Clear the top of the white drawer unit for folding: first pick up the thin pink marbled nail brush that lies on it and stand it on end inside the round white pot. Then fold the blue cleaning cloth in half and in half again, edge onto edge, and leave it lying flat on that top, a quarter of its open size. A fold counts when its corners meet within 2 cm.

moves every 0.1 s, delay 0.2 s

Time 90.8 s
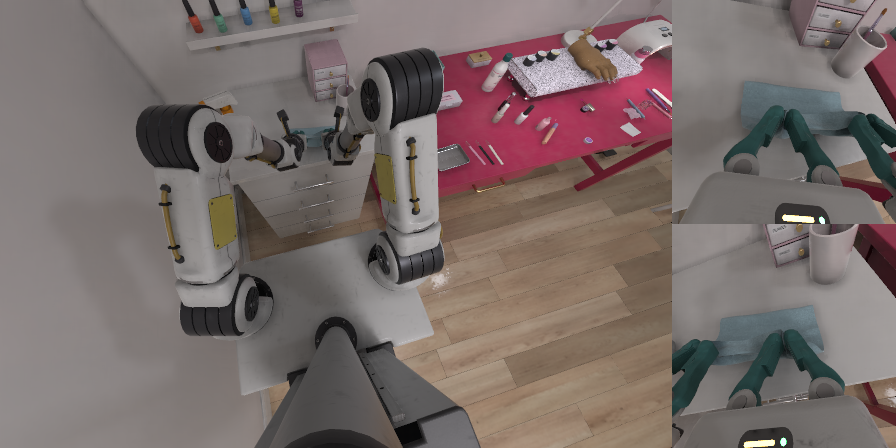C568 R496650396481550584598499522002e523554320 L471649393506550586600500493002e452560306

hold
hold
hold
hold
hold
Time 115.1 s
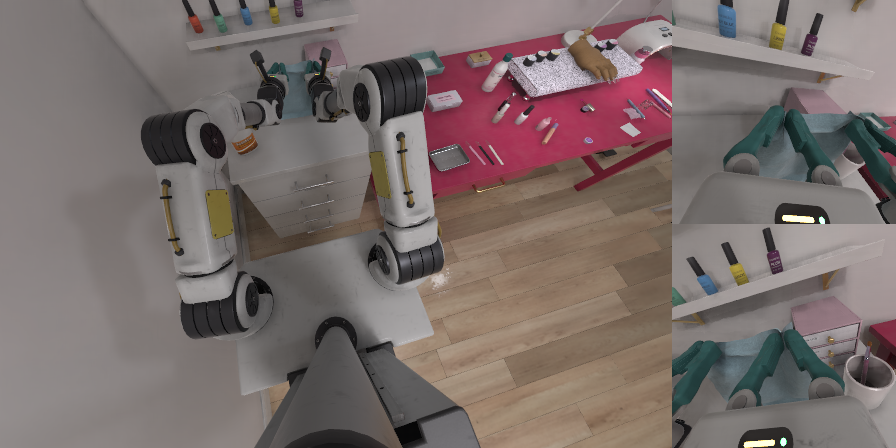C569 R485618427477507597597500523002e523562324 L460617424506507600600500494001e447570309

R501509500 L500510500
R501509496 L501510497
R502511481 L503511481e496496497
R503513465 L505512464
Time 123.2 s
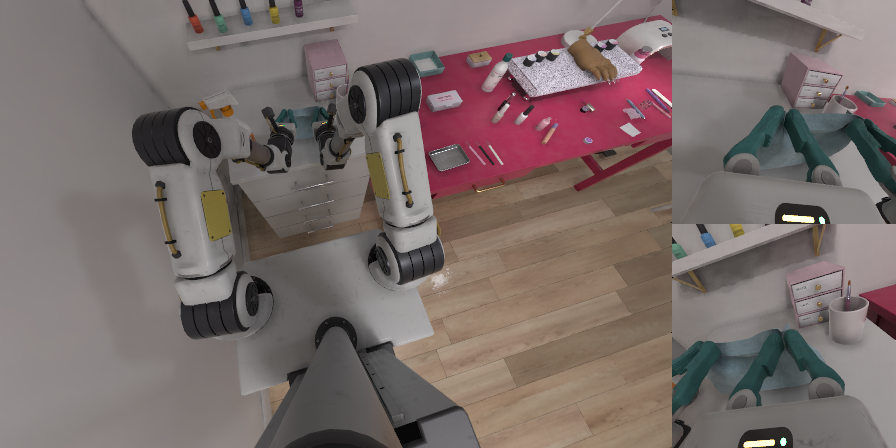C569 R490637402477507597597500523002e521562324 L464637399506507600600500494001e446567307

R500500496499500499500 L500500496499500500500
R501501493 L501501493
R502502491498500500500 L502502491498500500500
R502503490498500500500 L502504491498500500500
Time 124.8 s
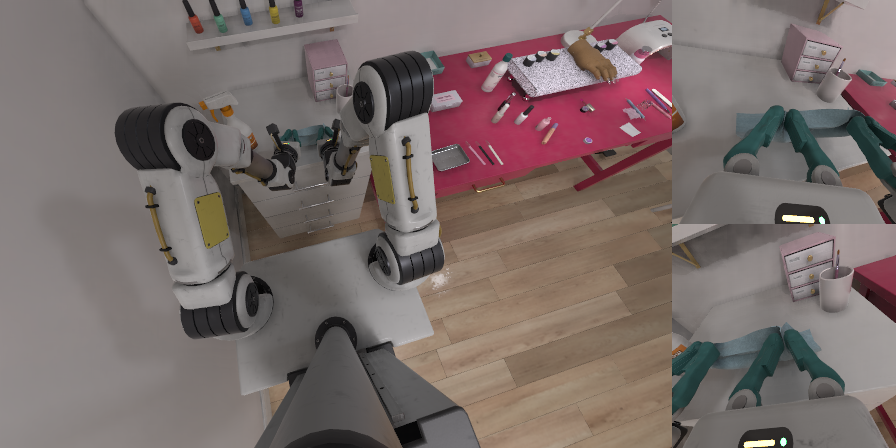C569 R494642386477521595597500523002e522557319 L468642383506521598600500493001e448561302

R502505491495500499500 L503506490495500500500
R501507495495500498500 L502507495494500500500
R500509499494501498500 L501509500494500500500
R501511502493500498500 L501510503493500501500
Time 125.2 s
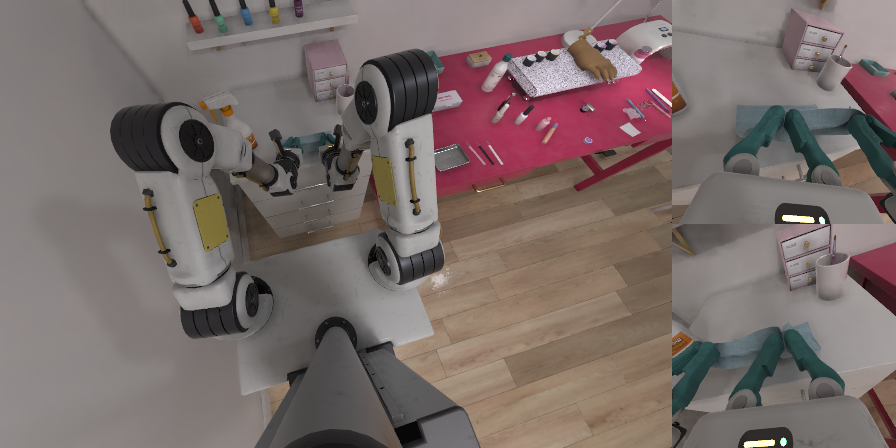C569 R495645381477527593597500524002e522555317 L470645378506528596600500493001e449559301

R500510504494500499500 L501509505494500501500
R500508505495500499500 L500506506495500500500
R499506506496500499500 L499505506496500500500
R499504507496500499500 L499504507496500500500
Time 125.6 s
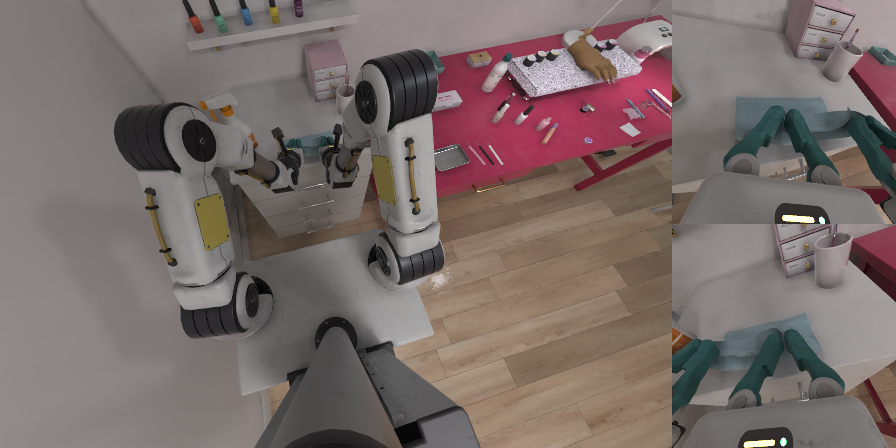C569 R495649382479536591597499523002e523556317 L470649380506536593600500493001e449560301

R499502508 L499503507497500500500
R500501507498500500500 L498501506498500500500
L498500503
R500499501
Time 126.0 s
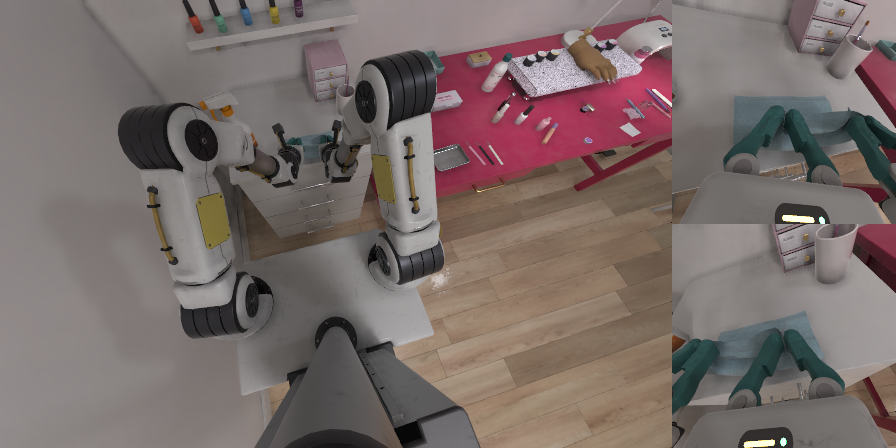C569 R495651386479540589597499523002e523557318 L470651383506540591600500494001e449561302

hold
R500499499
hold
hold
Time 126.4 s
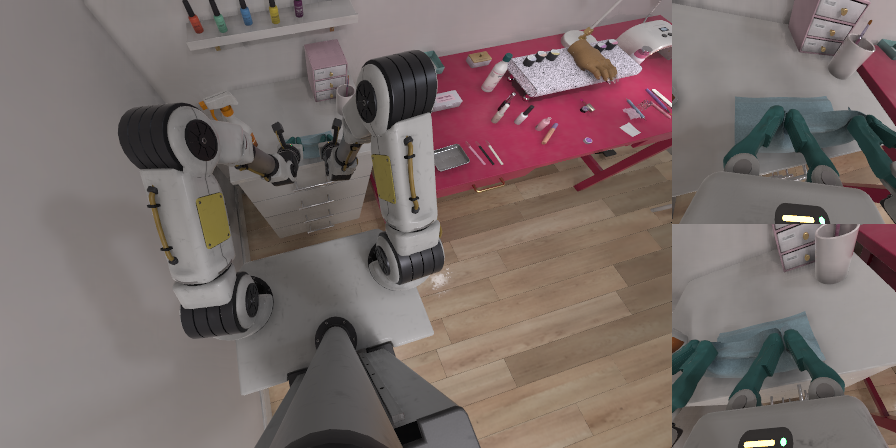C569 R495651387479541589597500523002e523557319 L469651383506541591600500494001e449561302

hold
hold
hold
hold
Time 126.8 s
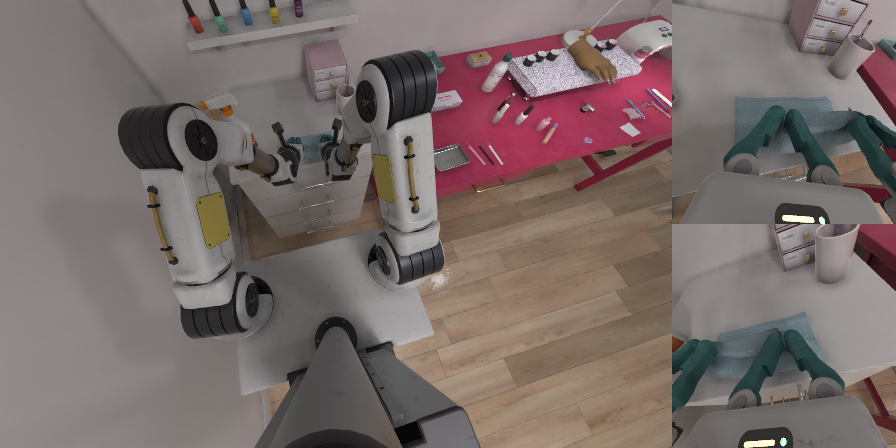C569 R495651386479541589597500523002e523557319 L469651383506541591600500494001e449561302

hold
hold
hold
hold
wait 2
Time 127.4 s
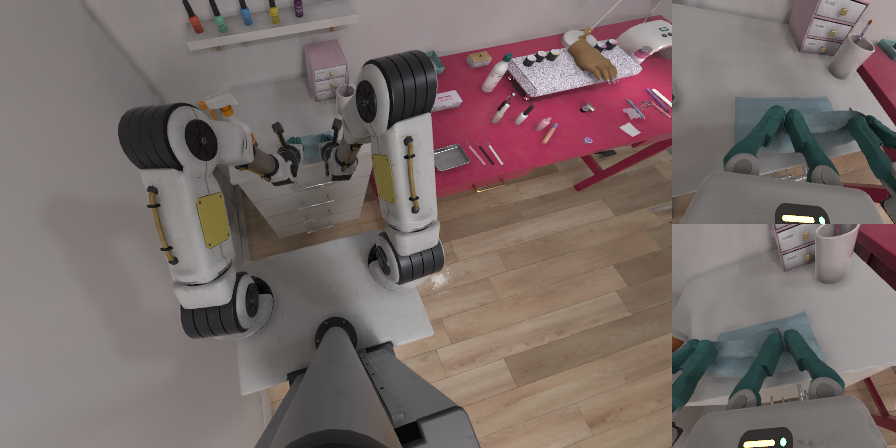C569 R495651387479541589597500523002e523557319 L469651383506541591600500494001e449561302

hold
hold
hold
hold
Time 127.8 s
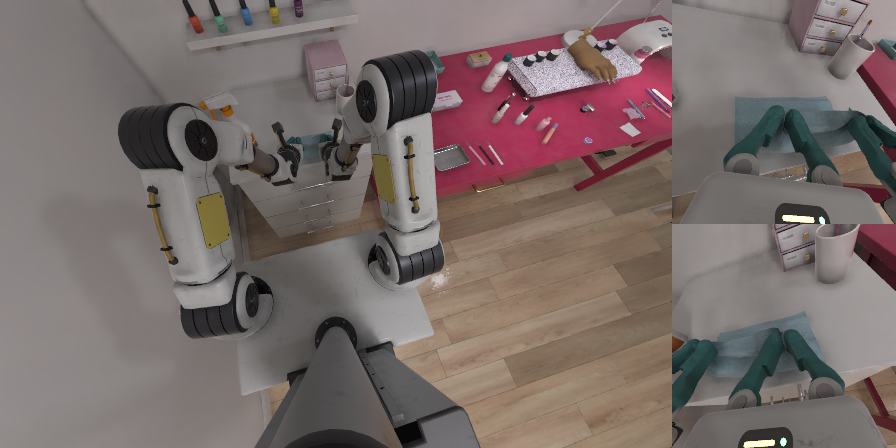C569 R495651386479541589597500523002e523557319 L469651383506541591600500494001e449561302

hold
hold
hold
hold
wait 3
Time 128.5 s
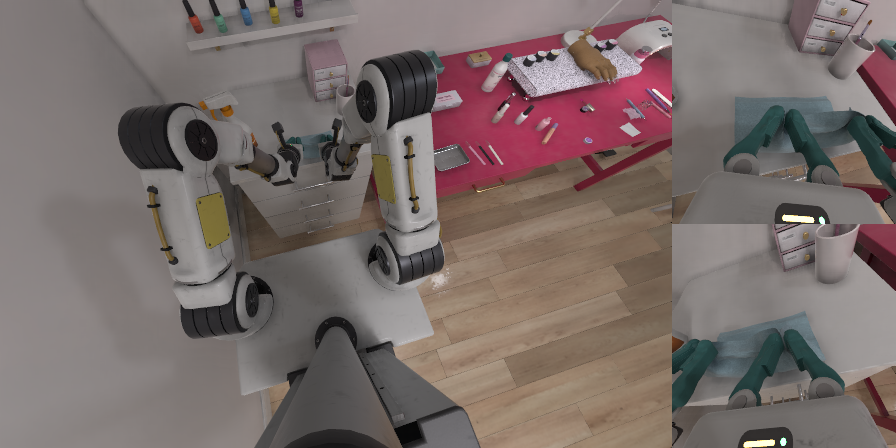C569 R495651386479541589597500523002e523557319 L469651383506541591600500494001e449561302

hold
hold
hold
hold
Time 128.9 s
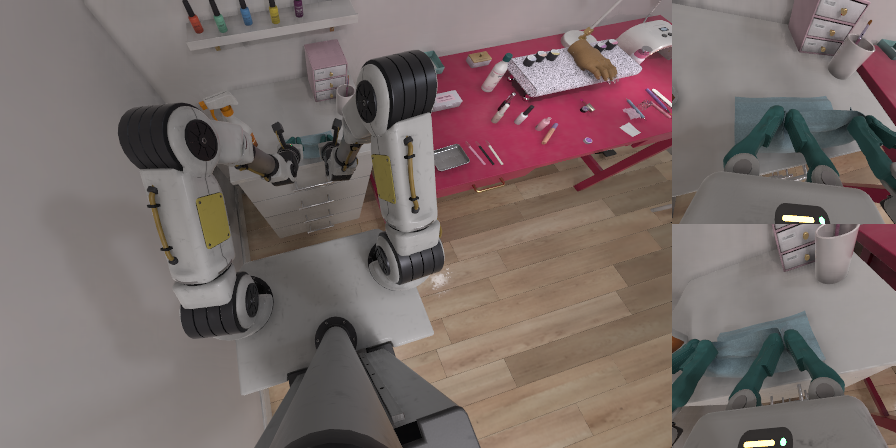C569 R495651386479541589597500523002e523557319 L469651383506541591600500494001e449561302

hold
hold
hold
hold
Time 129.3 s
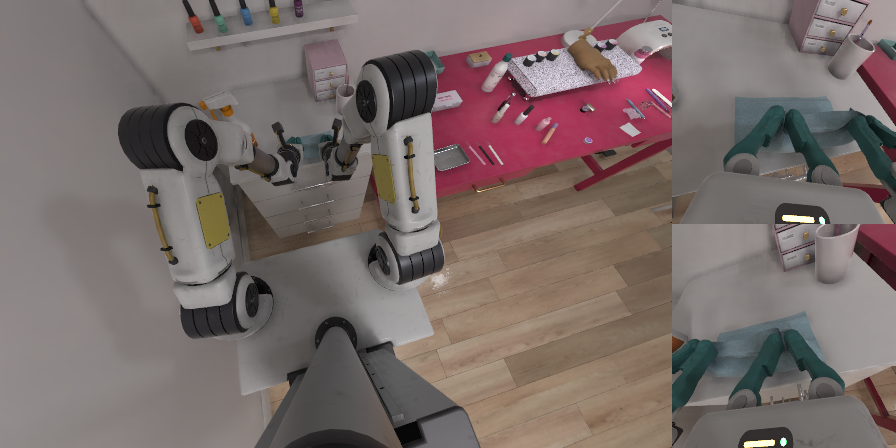C569 R495651386479541589597500523002e523557319 L469651383506541591600500494001e449561302

hold
hold
hold
hold
hold
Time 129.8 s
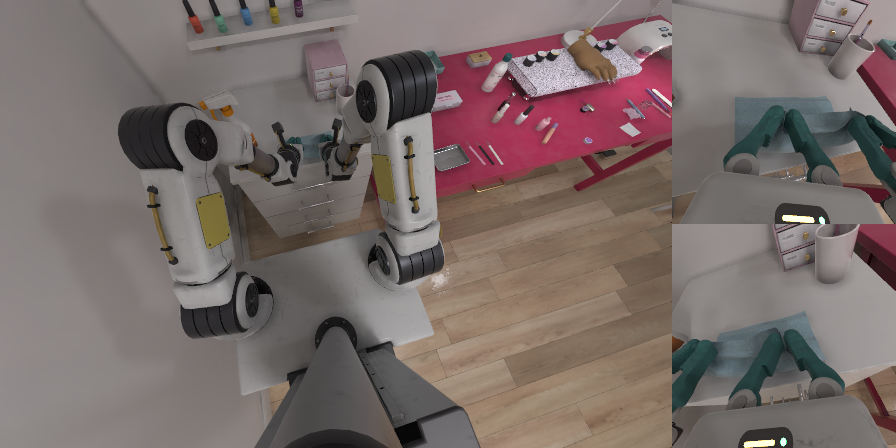C569 R495651386479541589597500523002e523557319 L469651383506541591600500494001e449561302

hold
hold
hold
hold
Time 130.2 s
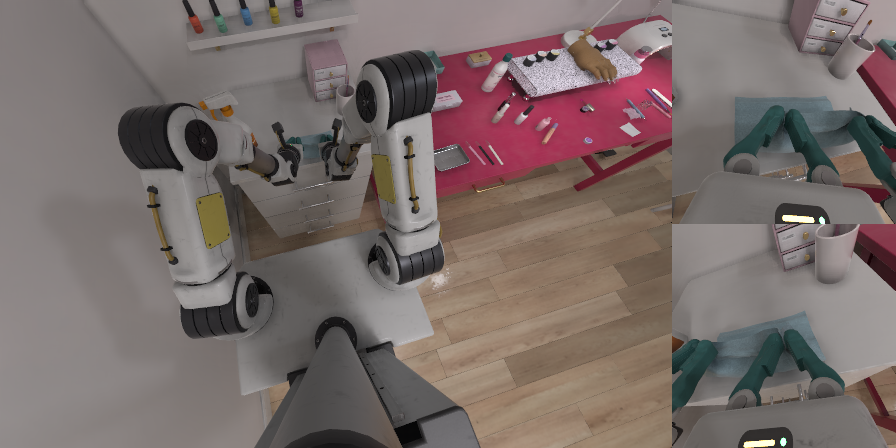C569 R495651387479541589597500523002e523557319 L469651383506541591600500494001e449561302

hold
hold
hold
hold
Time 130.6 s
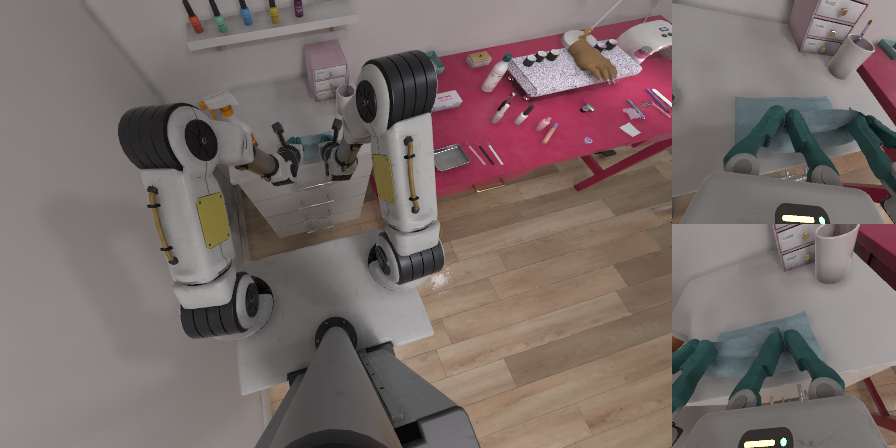C569 R495651386479541589597500523002e523557319 L469651383506541591600500494001e449561302

hold
hold
hold
hold
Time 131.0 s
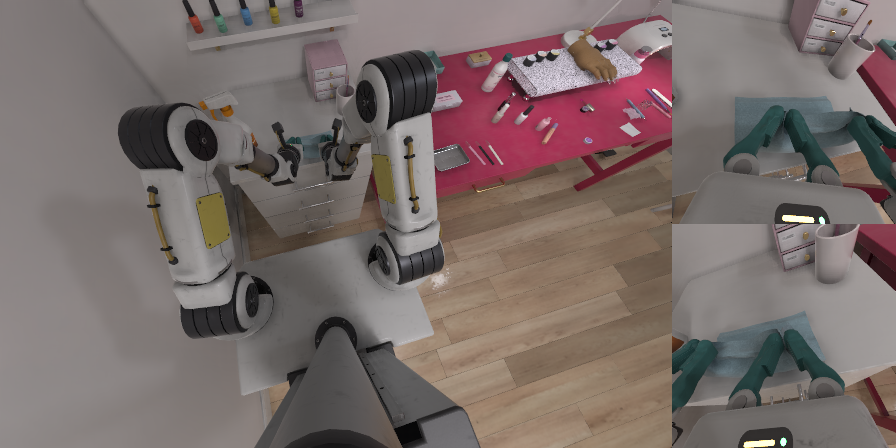C569 R495651387479541589597500523002e523557319 L469651383506541591600500494001e449561302

hold
hold
hold
hold
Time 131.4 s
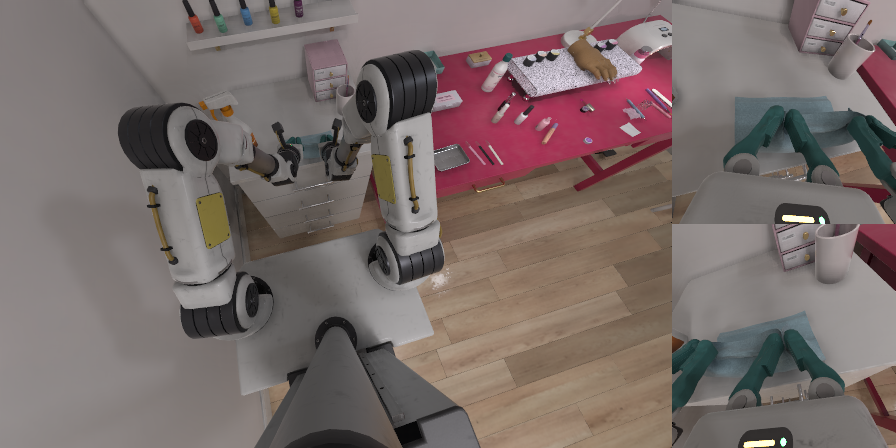C569 R495651386479541589597500523002e523557319 L469651383506541591600500494001e449561302

hold
hold
hold
hold
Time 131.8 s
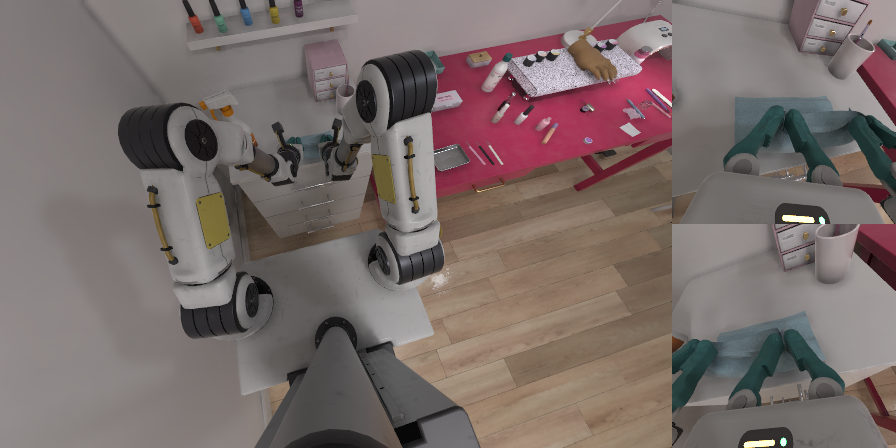C569 R495651386479541589597500523002e523557319 L469651383506541591600500494001e449561302

hold
hold
hold
hold
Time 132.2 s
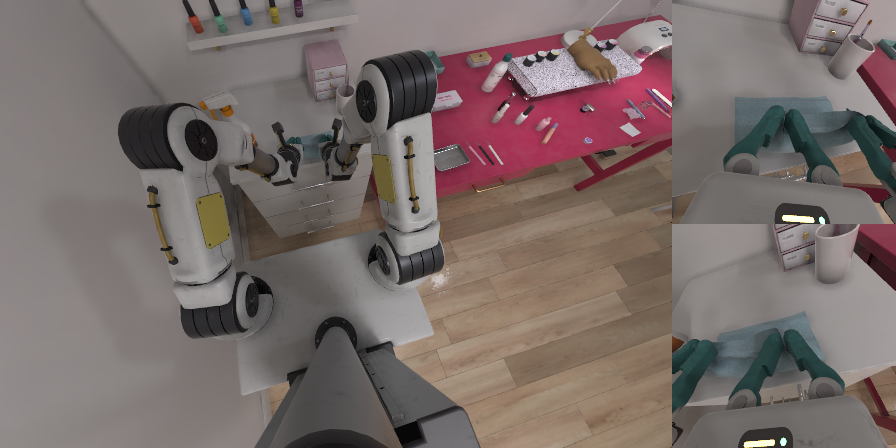C569 R495651386479541589597500523002e523557319 L469651383506541591600500494001e449561302

hold
hold
hold
hold
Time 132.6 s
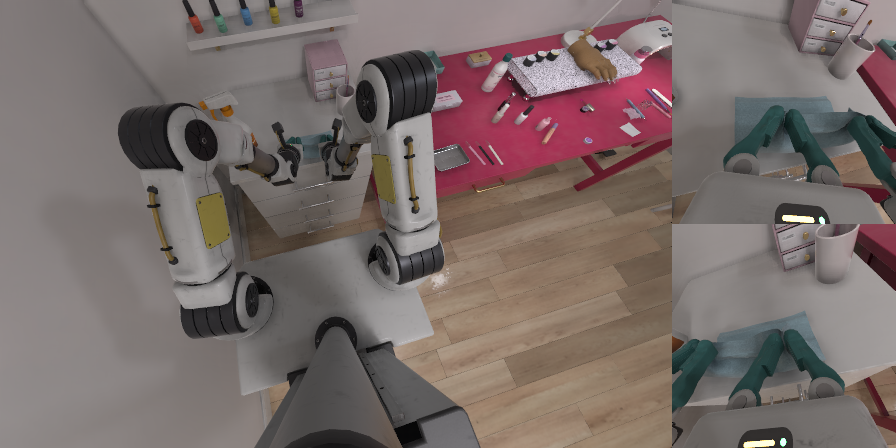C569 R495651386479541589597500523002e523557319 L469651383506541591600500494001e449561302

hold
hold
hold
hold
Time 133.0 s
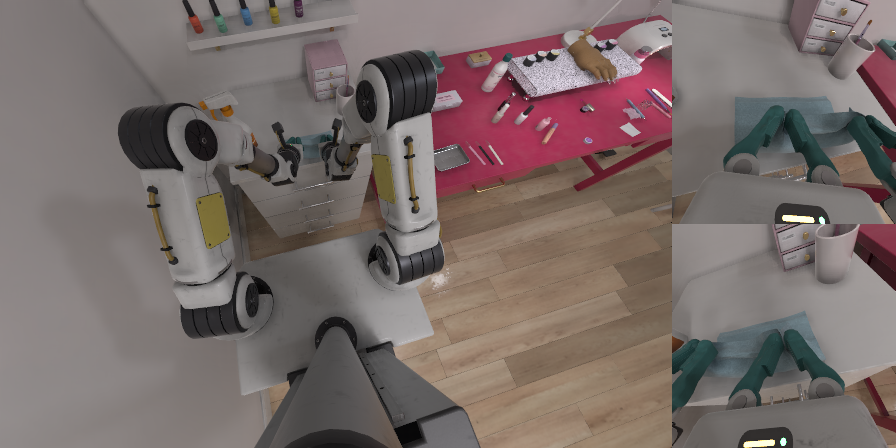C569 R495651386479541589597500523002e523557319 L469651383506541591600500494001e449561302

hold
hold
hold
hold
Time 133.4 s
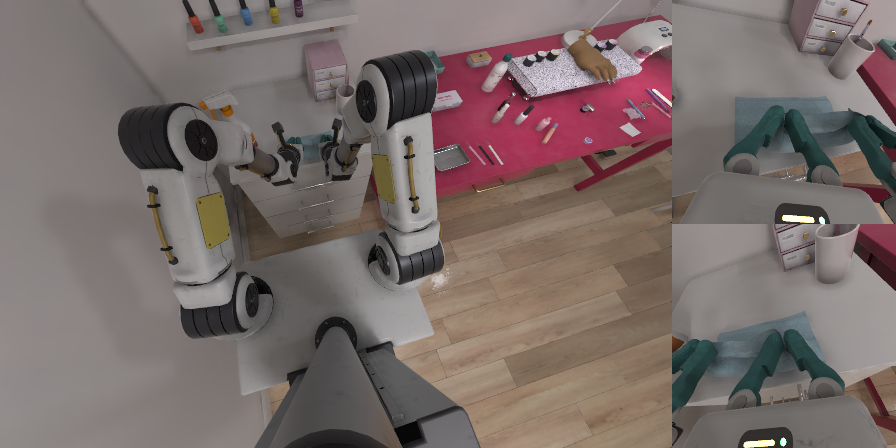C569 R495651386479541589597500523002e523557319 L469651383506541591600500494001e449561302

R500501501499499499500 L500502500498499500500
R501503503497498499500 L499504501497498500500
R501504505495497499500 L498505502496497501500
R501505505495497499500 L497505502495497501500
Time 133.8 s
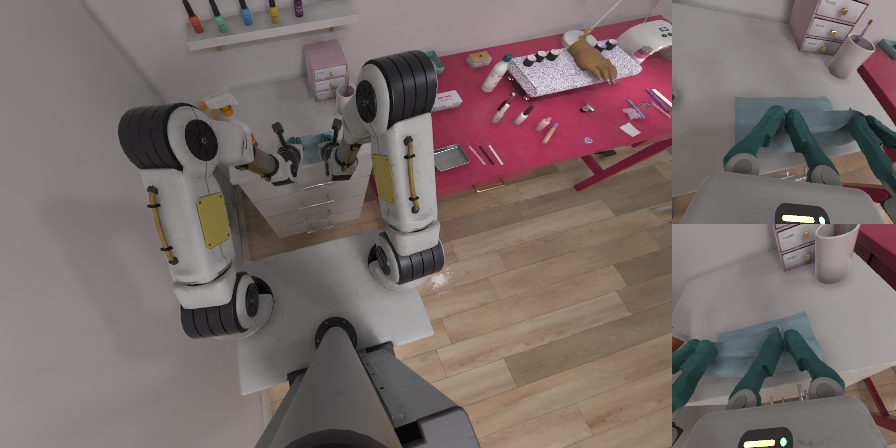C569 R495652387479541589597499524002e523557319 L469651384506542591600500494001e449561302

R501505506495497498500 L496505502494496500500
R501506506494497498500 L496506502493496500500
R501507507493498498500 L496507503493497500500
R500507507493498498500 L496507504493497500500
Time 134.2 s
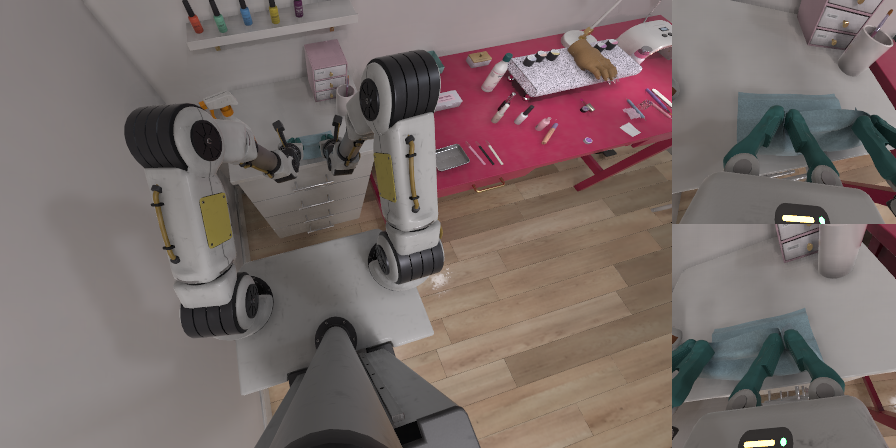C569 R495654389476547585596499527002e524557320 L468654385501548588600500498001e450562303

R500506508493498498500 L496507505493497500500
R500505508493499498500 L496506505493497500500
R501505508493500498500 L495505505493497500500
R500506508494500498500 L495505505493498500500
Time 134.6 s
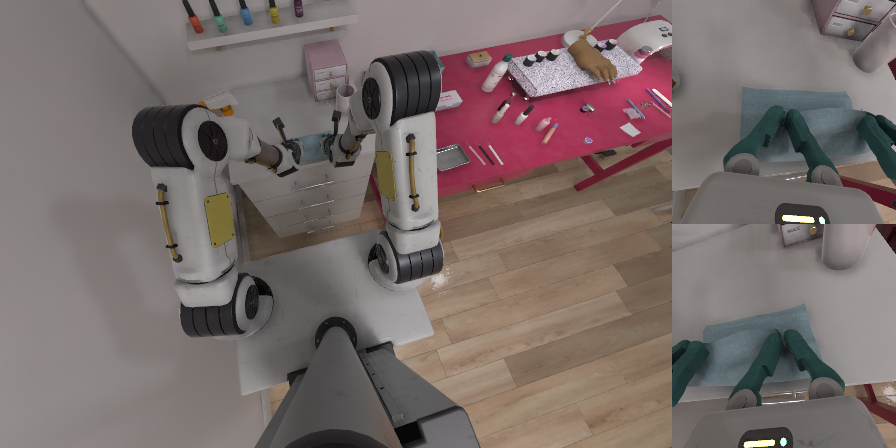C569 R495657393475556579595499531002e526558321 L467657387498556583600500503001e452563304

R501506508494500498500 L495506506493498500500
R501505508494500498500 L495506506493498500500
R502504509494500497500 L495505506493498500500
R502505508494500497500 L495504506494498500500
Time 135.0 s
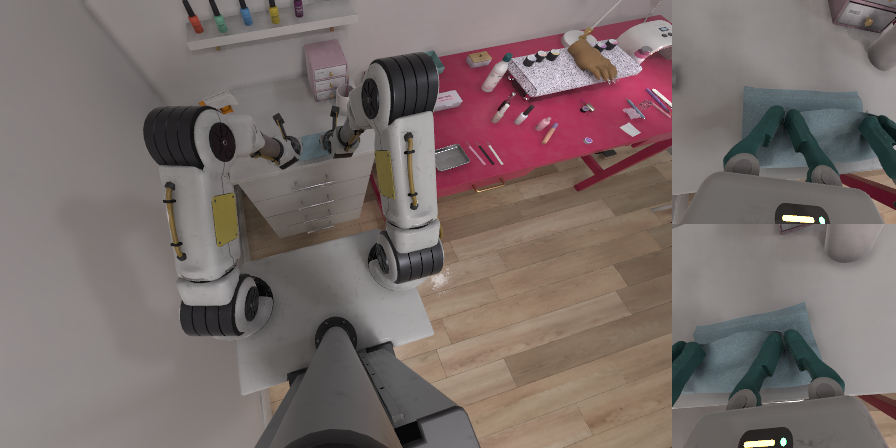C569 R494660396476564573595500532002e525559322 L466660390496564577600500505002e454564305

R502504508495500498500 L495505505494498500500
R501503507496501498500 L495505505495498501500
R502503507496501498500 L495504504495498501500
R502503506496501498500 L495503503496498500500
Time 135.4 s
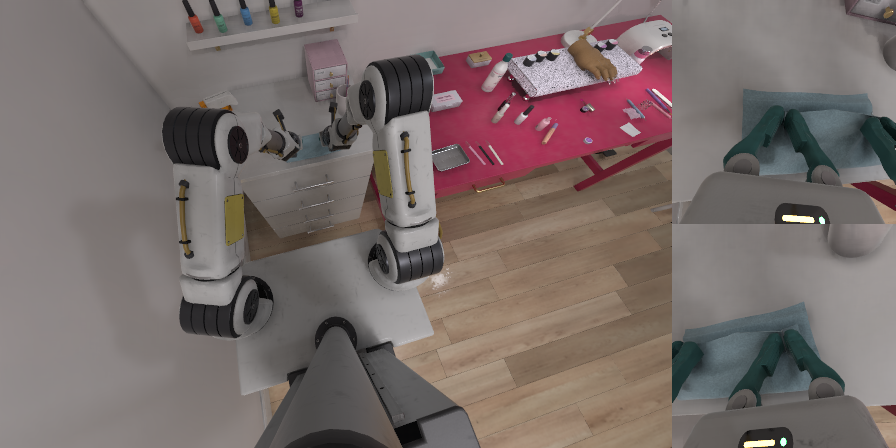C569 R494663399477571567595500533002e525561324 L465662393495571571600499508002e458566306

R502502505497501499500 L495502503497498500500
R501501505498501499500 L494501503498498501500
L495501501498499501500
L496500499
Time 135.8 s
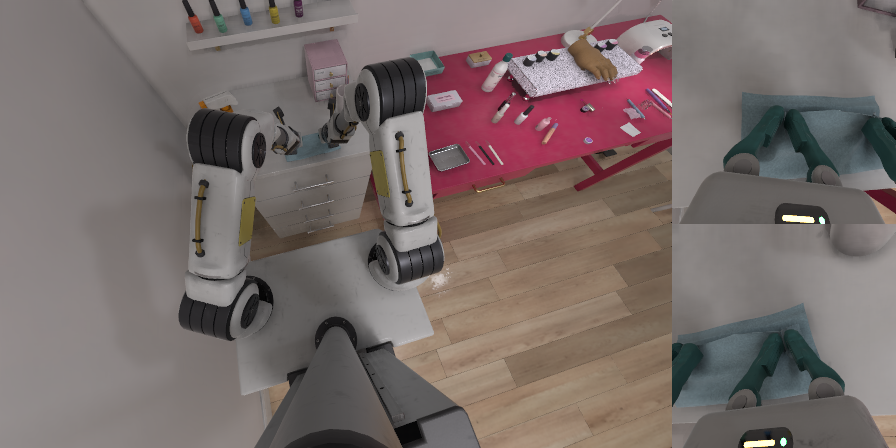C569 R494664402479575563595500532002e523563325 L464664395494575566600499510001e464568306

hold
hold
hold
hold
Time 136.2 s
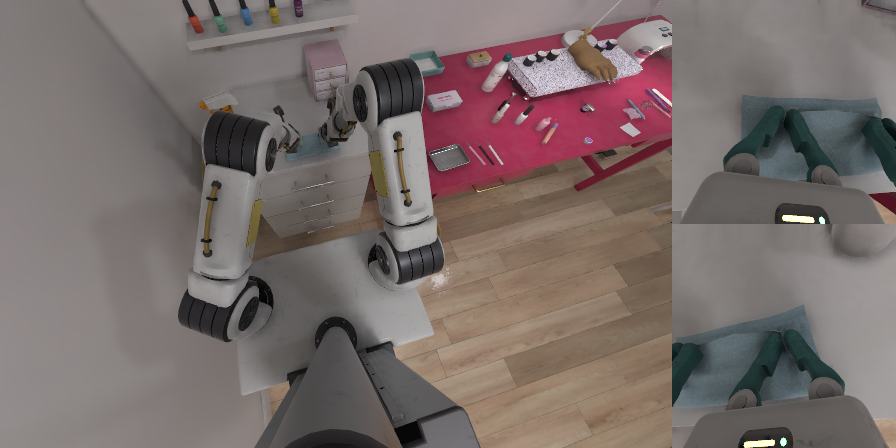C569 R493665403479575562595500532002e522563325 L464664396494576565599499510001e468569306

hold
hold
hold
hold
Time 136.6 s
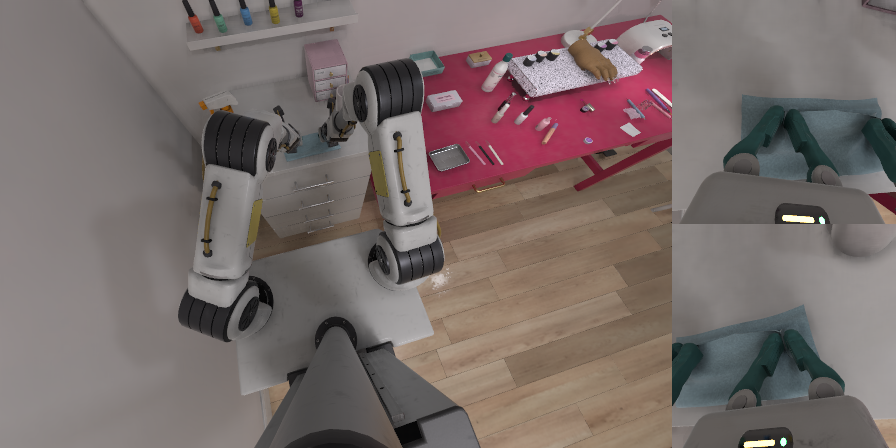C569 R493665403479575562595500532002e523563325 L464664396494576565599499510001e468569306

hold
hold
hold
hold
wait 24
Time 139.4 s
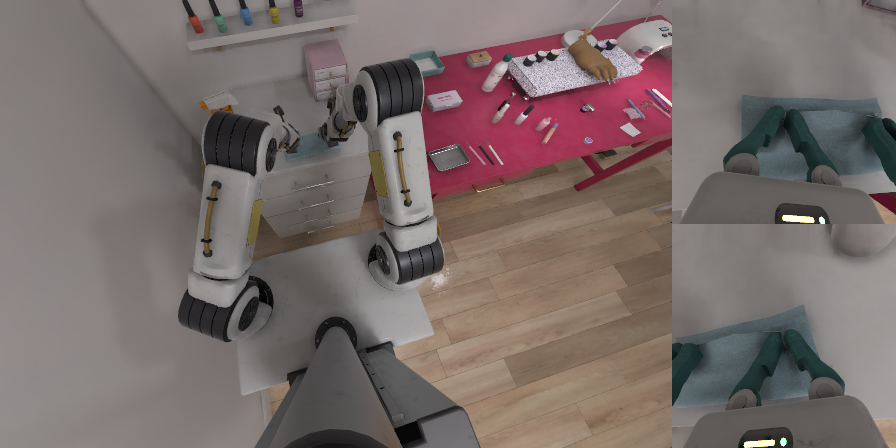C569 R493665403479575562595500532002e522563325 L464664396494576565599499510001e468569306

hold
hold
hold
hold
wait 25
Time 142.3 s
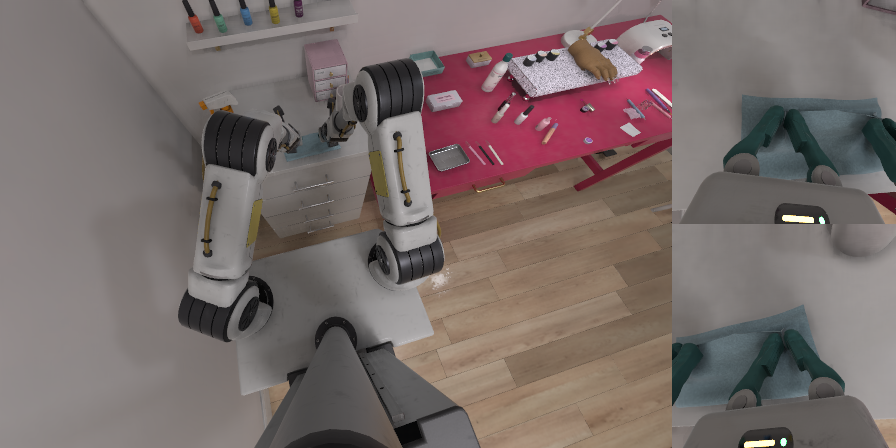C569 R493665403479575562595500532002e522563325 L464664396494576565599499510001e468569306

hold
hold
hold
hold
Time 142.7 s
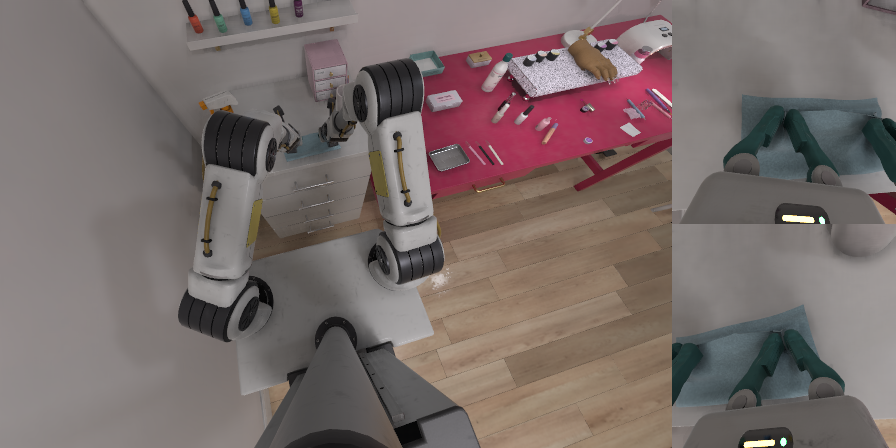C569 R494665403479575562595500532002e522563325 L464664396494576565599499510001e468569306

hold
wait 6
R501499501 L495500498
R500500501500500499500 L493501499
R499500502499500499500 L492501499499499501500
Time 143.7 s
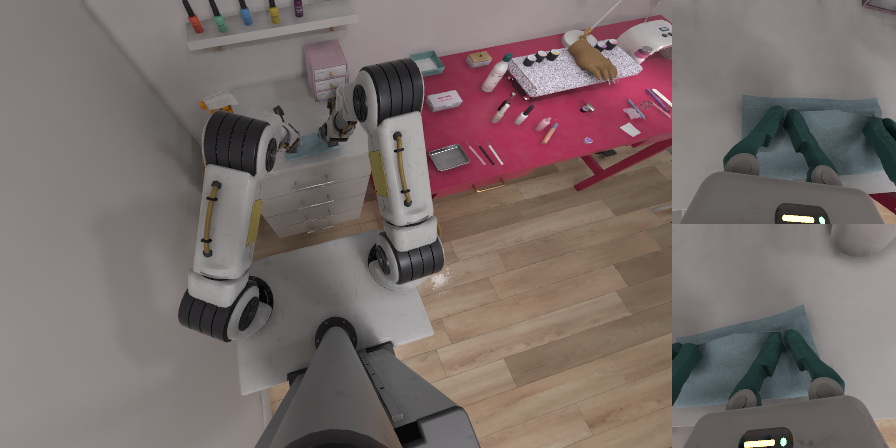C569 R493665403479575562595500532002e522563325 L464664396494576565599499510001e468569306

R498500502 L492501498
R499500501 L493501498
R500500501500501500500 L493502498
L494501498499500500500
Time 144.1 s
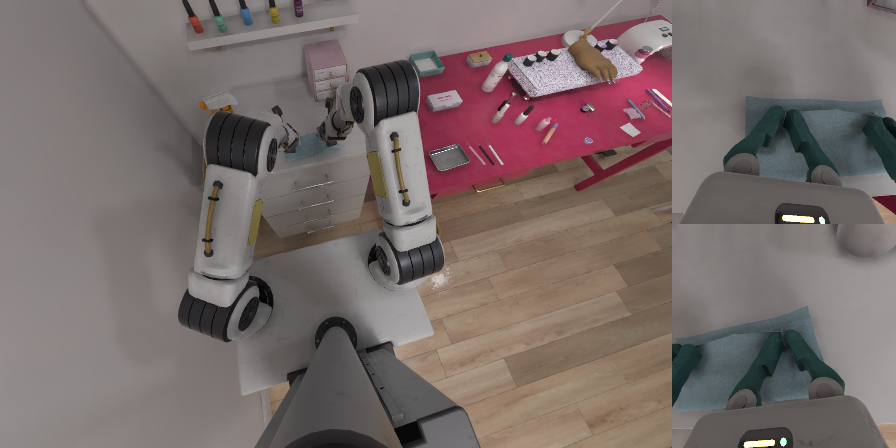C569 R492665403479576561594500533002e521564326 L463664396493576564599500511001e468570307

hold
R502499500
hold
hold
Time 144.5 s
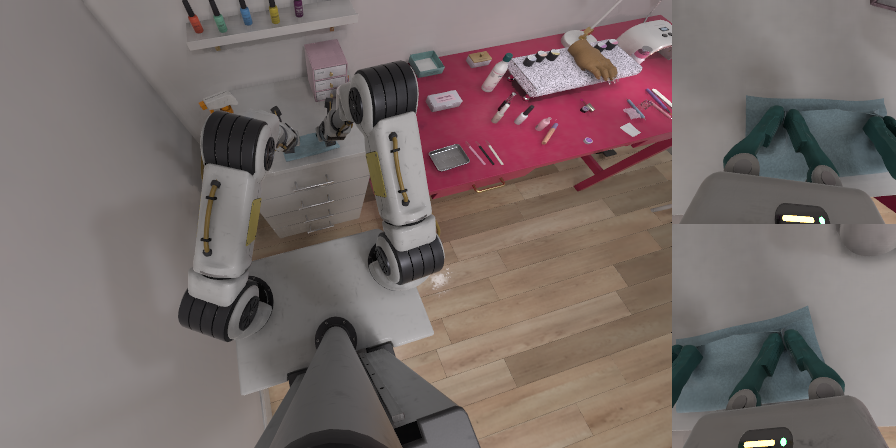C569 R491666404479577561595500533002e521565326 L462665396494577564599499510001e467570307

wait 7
R503498500500501499515 L496500498500499501514
R502498500500501499510 L496500498500499501510
hold
R500499499
R501499499501500500512 L499499499500500500510
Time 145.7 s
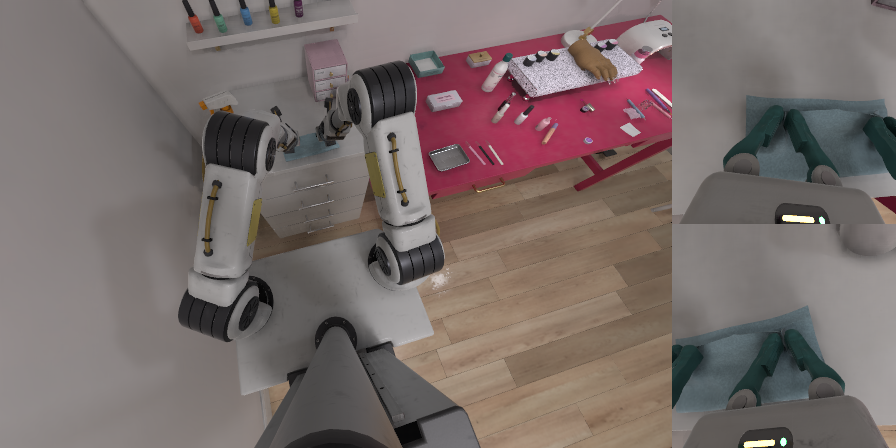C569 R492666404480577561595500532009e520565326 L461665396493577564599500511008e467570307

R502499500 L497499498
R504499500500500500522 L494498497500500500522
R506498501 L493498497
R506497501 L493498498
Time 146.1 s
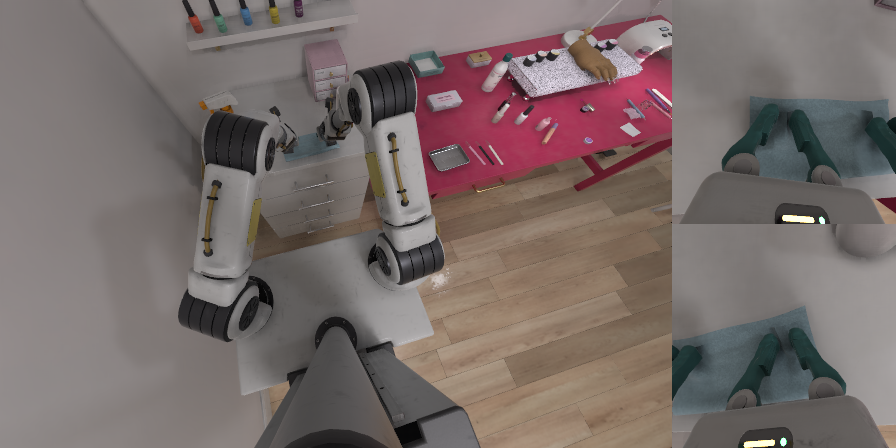C569 R492666404480577561595499532012e521565326 L461665396493577563599500511019e466570307

R506496501 L495496498
R504495500 L496494498
R502493498 L498493497501501500500
R501490497 L500491497
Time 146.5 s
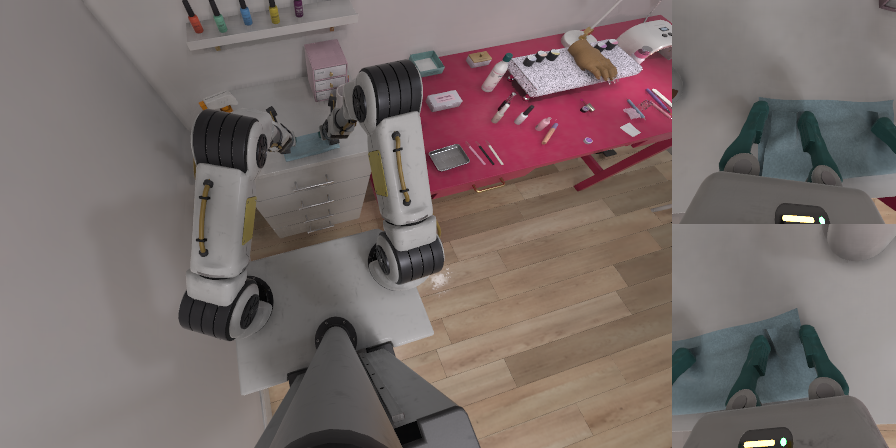C569 R495665405480577561595499532034e523564326 L458664395493577563599500511034e464569307

R501488497 L500488497500502500500
R502487496 L500486496
R502486496 L501486496500502500500
R502486497 L500486497500502500500
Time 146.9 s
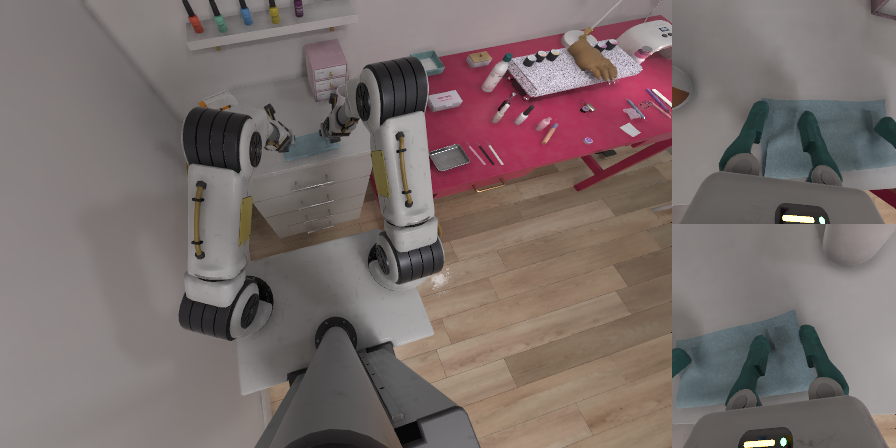C569 R493661403480577561595500532034e521561323 L455660393494577564600500510034e460565304

R501488497 L500488497500502500500
R500491498 L500491497500502500500
R500495498 L500495498
L499497499
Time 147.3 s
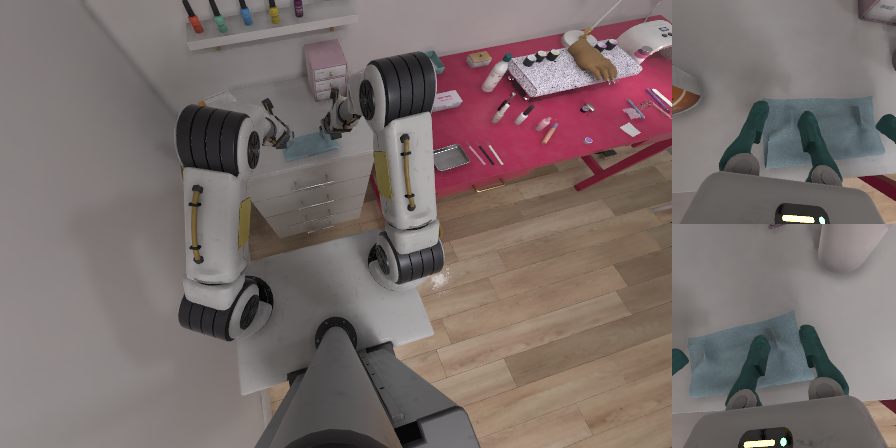C569 R496657403480577561595500532034e524558321 L458656393496577564600500507034e463563302

hold
L500499499
hold
R496499500499500501500 L502501501499499499500
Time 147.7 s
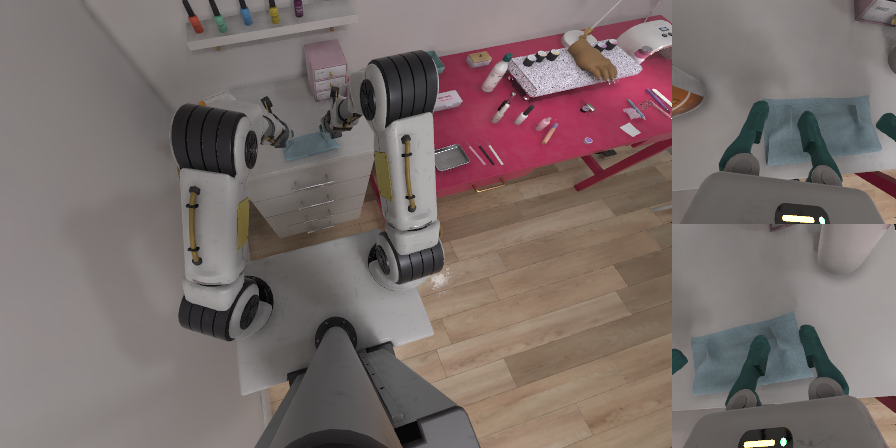C569 R497656403480577561595500532034e524558320 L458654393496577564600500506034e463562302

R490500503498499502500 L506503504498498498500
R485503506496498502500 L509504507498497496500e521513505
R483506507495498503500 L510506508498497496500e520515506
R483507507496499503500 L510507507498497496500
R485508506497499503500 L509509506498497496500
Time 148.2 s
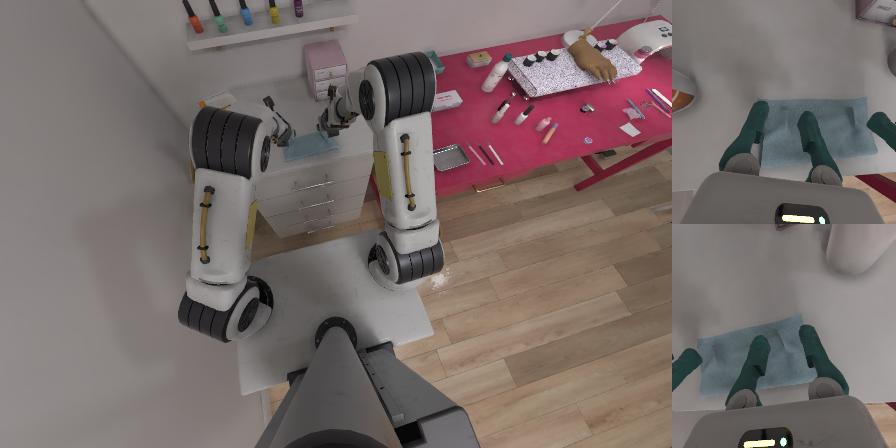C569 R493656404478578558594502533034e524560322 L460656395497578562600497508034e468565303

R488510503498498502500 L506510504498498497500
R492511501498499501500 L503511502499499498500
R496511500 L502510499
R498510499 L500509499
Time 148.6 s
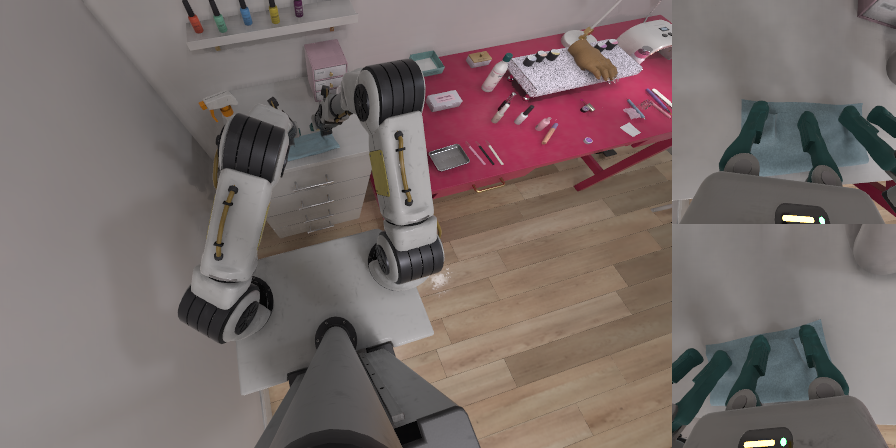C569 R487660407474580553593508535034e523564326 L464660398499580559599492512034e473570305

R500507499 L499506499
hold
hold
L500499498
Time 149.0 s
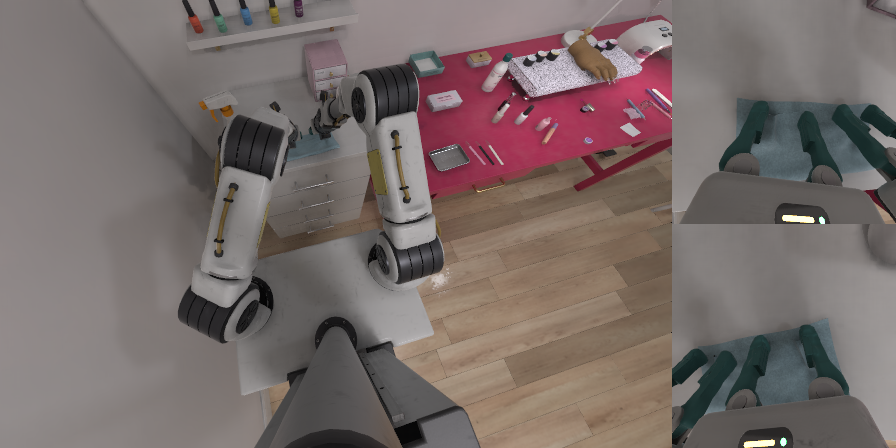C569 R486665407473581552593508535034e522567328 L464664398500581559599491512034e472572307

hold
hold
R500501499 L499501500
R501502499 L499503500
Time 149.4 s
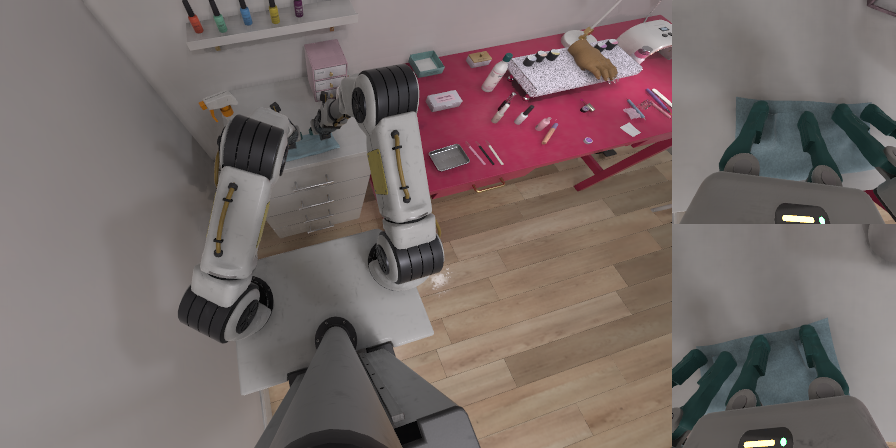C569 R486665407473581553593508535034e522567328 L464664398500581559599491512034e472572307

R501503499 L500505500
R500503499 L500505499
R500504499 L500504499
R500503500 L500503499
